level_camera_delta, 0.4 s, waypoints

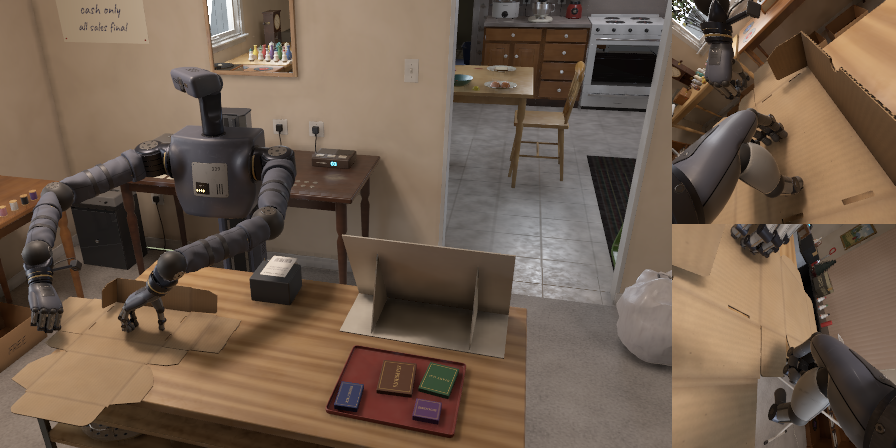R -782 933 1307, -22 92 -32, 70 -8 -71, 4, tips 16 21 107, 20 37 79, 6 44 74, -10 41 65, -21 39 60. L -528 928 1340, -1 100 -2, 98 0 -18, 62, tips 15 -8 125, 20 -83 125, 4 -86 125, -12 -86 122, -28 -88 109. Base. Camera 945, -1 43 90, 100 3 0

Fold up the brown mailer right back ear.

R514519493500500500499t500499500i500499490m500500500r500500500l500500499 L502526501502500499486t506484500i501497500m500501502r500500500l500500500 B500500500
